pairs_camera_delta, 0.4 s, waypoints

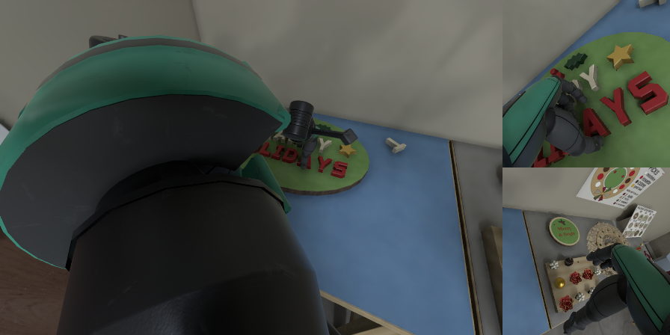R 356 -22 143, 7 66 75, 94 -29 16, 96, tips 15 -12 123, 21 106 124, 4 106 125, -13 107 122, -28 104 102. L 165 -33 632, 7 66 75, -43 70 -58, 39, tips 15 -11 125, 16 -86 125, 7 -43 71, -10 -41 62, -22 -39 57. Base. Head 71 47. Camera 500, -8 -66 -75

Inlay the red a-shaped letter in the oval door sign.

L: position x=-9 y=-36 z=-17 grip=-3 thumb thumb_x=+0 thumb_y=+0 thumb_z=+0 index index_x=+0 index_y=+4 index_z=+0 middle middle_x=+0 middle_y=+0 middle_z=+2 ring ring_x=+0 ring_y=+0 ring_z=+3 little little_x=+1 little_y=+0 little_z=+3 | base forward=+0 left=+0 turn_left=+0.0
